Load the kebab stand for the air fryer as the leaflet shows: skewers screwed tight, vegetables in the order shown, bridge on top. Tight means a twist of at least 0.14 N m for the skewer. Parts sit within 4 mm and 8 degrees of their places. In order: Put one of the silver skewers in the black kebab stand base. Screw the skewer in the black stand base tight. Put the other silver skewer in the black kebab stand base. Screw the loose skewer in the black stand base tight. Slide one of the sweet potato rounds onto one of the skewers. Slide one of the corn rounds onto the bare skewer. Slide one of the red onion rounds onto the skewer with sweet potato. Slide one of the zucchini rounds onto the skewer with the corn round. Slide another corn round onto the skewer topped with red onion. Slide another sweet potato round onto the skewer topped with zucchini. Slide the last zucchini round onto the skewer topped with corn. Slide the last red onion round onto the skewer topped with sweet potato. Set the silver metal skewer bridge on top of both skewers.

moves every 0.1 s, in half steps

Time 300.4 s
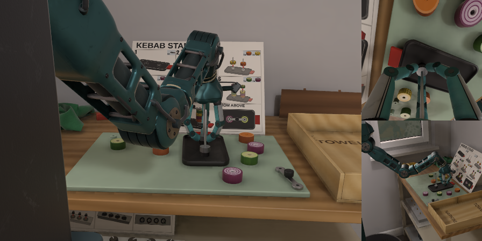C517 R516574458499600500483500401019t500483652i516509652m485509652e488543385

hold
Rt500509496i488493494m511494494
Rt500499500i499500500m501500500
Ri501500500m499500500
Rt500499500i501501500m499501500
Rt500499499i502501499m499501499
Rt500498499m498501499
Rt500497499i502501500m497502500
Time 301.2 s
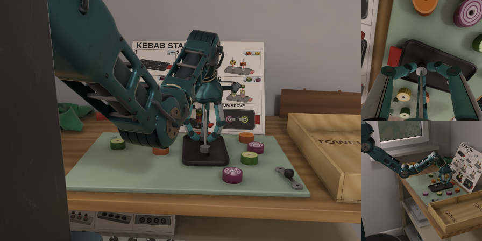C517 R516574457500600500484500401026t500478652i519511652m482510652e488543385

hold
R500500500500486500500t500499500
R500500500500458500500
R500500500500434500500
R500500500500426500500
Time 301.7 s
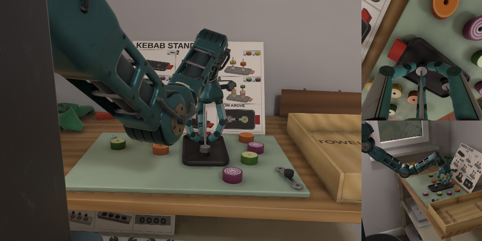C517 R516574457500600500516500401029t500477652i520511653m480511652e490541385

R500500500500426500500
R499498501501428501500
R500500500501426501500
R503500500500426500500
R501500501500426500500
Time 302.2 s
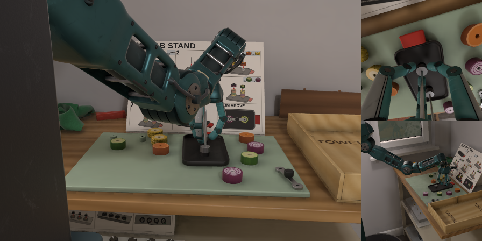C517 R516574457500600500573500432029t500477652i520511653m480511652e496533389

R501498501500428500500
R500500500500428500500
R501500501500428500500
R500500500499442501500
R500498500499470501500
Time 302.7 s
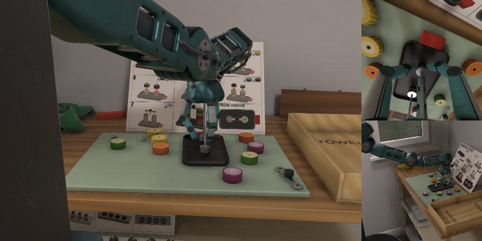C517 R516574458500600500598500482029t500477652i520511653m480511652e500516396

hold
hold
hold
Rt500504500i495497500m504498500
hold
Rt500504500i495497500m504498500
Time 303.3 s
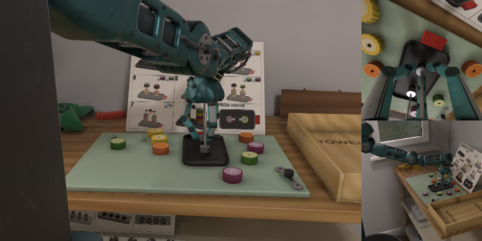C517 R516574458500600500599500483023t500480652i517510653m483510653e501514397

Rt500504500i499500499m504497500
Rt500503499i494496497m505497498
Rt500509496i485492492m513493493
Rt500511494i482490490m515491490
Ri483490491m515492492
Rm514492492
Ri484491491
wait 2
R499498499500508500500
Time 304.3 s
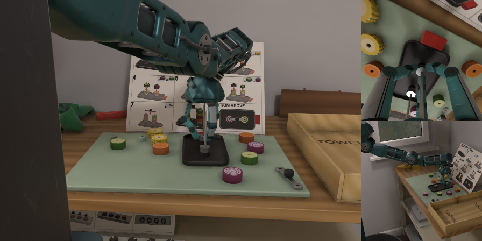C517 R516574458500600500599500483019t500482652i516509652m485509652e501514397

R499498499500516500500
R499498499500522500500
R499498499500522500500t500511495i483490491m515492492
R499498499500522500500t500510495i484491491m514492492
R499498499500522500500t500512495i482489490m516491491
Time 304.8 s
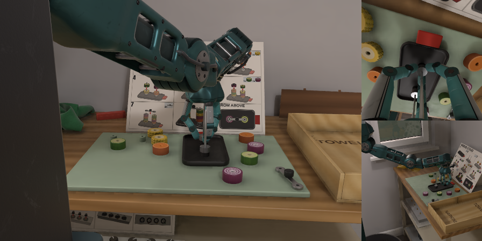C517 R516574458500600499594500467019t500482652i516509652m485509652e500521395

R499498499500522500500t500514493i480488488m518490489
R499498499500522500500t500515492i478487486m520489487
R499498499500522500500
R499498499500522500500t500513494i481489489m517491490
R499498499501522499500t500514493i479488488m519490489
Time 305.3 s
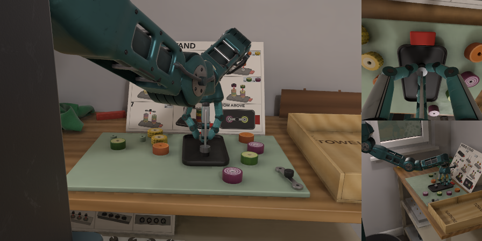C517 R516574458500600499586500449019t500482651i516509652m485509652e498527392

R499498499501522499500t500515493i478487487m520489488
R499498499500522500500t500513493i480488488m518490489
R499498499500522500500t500515493i478487487m520489488
R500498500500522500500m520489488
R500496500500522500500m520489488
